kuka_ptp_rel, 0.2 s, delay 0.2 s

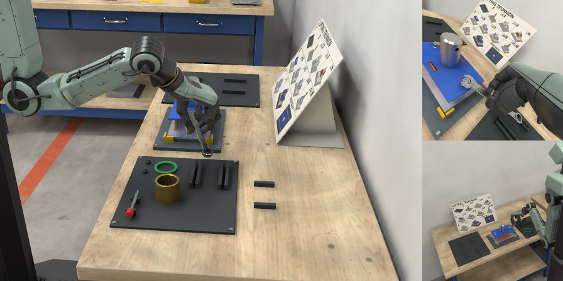R joints 7 -5 122 24 -86 -24, 502 56 940, -2 13 -99, 91 41 4, 12, tips 20 41 148, 31 72 150, 8 71 150, -13 52 67. Torso joints 731. Base. Camera 643 -1076 1512, -8 88 -47, 100 10 1

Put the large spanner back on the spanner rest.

PTP_REL {A1 -1.47, A2 -0.13, A3 0.92, A4 -2.41, A5 0.28, A6 -0.08}
GRIP(0.0)
